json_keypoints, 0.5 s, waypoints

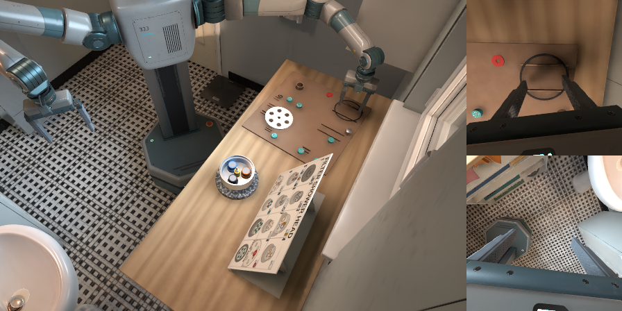R 446 -403 251, 0 0 -100, 0 -100 0, 128. L 543 708 52, 0 0 -100, 75 66 0, 80. Base. Camera 1245 -96 1088, -52 18 -84, 35 94 -1
{"right": {"points": [446.7, -402.9, 371.0, 446.4, -328.9, 251.0, 446.5, -476.9, 250.9]}, "left": {"points": [542.8, 707.7, 171.9, 579.9, 741.5, 51.9, 505.2, 675.0, 51.8]}, "base": [0.0, 0.0, 0.000]}

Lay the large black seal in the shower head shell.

{"right": {"points": [446.6, -403.1, 371.0, 446.5, -328.9, 251.1, 446.5, -476.9, 250.9]}, "left": {"points": [541.7, 709.6, 151.0, 578.8, 742.7, 30.9, 504.7, 675.6, 31.2]}}
